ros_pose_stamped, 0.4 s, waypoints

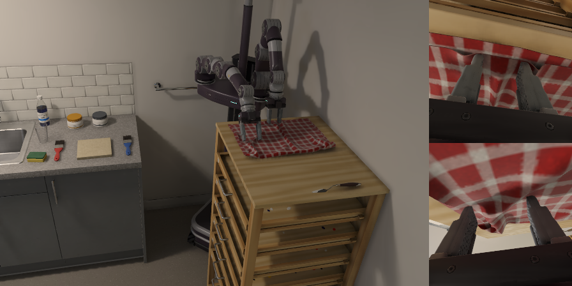R 524 377 402, 47 47 -75, -70 71 0, 66. L 289 385 395, 13 12 -98, -71 70 -1, 45. Camera 1979 1026 1334, -74 -43 -52, -53 85 5
right_pose: {position: {x: 0.5243, y: 0.3774, z: 0.4016}, orientation: {x: -0.357, y: 0.865, z: 0.134, w: 0.328}}
right_gripper: {position: 0.0658}
left_pose: {position: {x: 0.2894, y: 0.3846, z: 0.3950}, orientation: {x: -0.384, y: 0.919, z: 0.031, w: 0.085}}
left_gripper: {position: 0.0450}

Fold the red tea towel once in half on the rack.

right_pose: {position: {x: 0.5243, y: 0.3780, z: 0.3974}, orientation: {x: -0.356, y: 0.864, z: 0.135, w: 0.329}}
left_pose: {position: {x: 0.2898, y: 0.3848, z: 0.3939}, orientation: {x: -0.385, y: 0.919, z: 0.034, w: 0.083}}
left_gripper: {position: 0.0451}
